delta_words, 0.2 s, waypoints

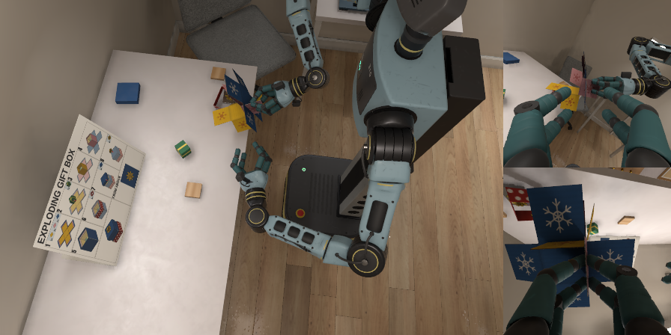R 42 1096 659, -85 51 -14, 11 -8 -99, 0, tips 19 -6 130, 19 5 130, -19 7 130, -19 -4 130. L 19 1061 473, -12 7 99, 85 -51 14, 44, tips 18 30 131, 19 -30 131, -19 -30 131, -19 30 131. Base. Camera 2118, 2 93 37, 100 -2 0

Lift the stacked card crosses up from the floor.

R left 1t500520488i500471480m500473483r500528480 L left 1 open 1t500501500i500500500m500499500r500500500 B504498500
